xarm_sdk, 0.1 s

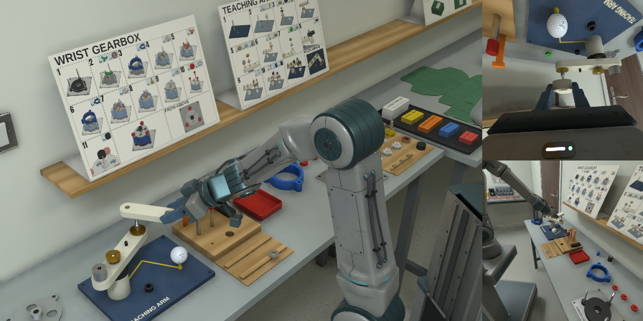R 383 -405 190, 70 -40 -59, 49 87 0, 37. Base. Camera 473 632 989, -21 -82 -54, -97 25 0
arm.set_servo_cartesian([382.6, -405.2, 190.4, -179.7, 53.9, 150.7])
arm.set_gripper_position(283)
base.move(0.0, 0.0, 0.0)

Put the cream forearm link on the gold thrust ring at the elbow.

arm.set_servo_cartesian([375.1, -402.2, 190.2, -179.9, 54.4, 150.1])
arm.set_gripper_position(210)
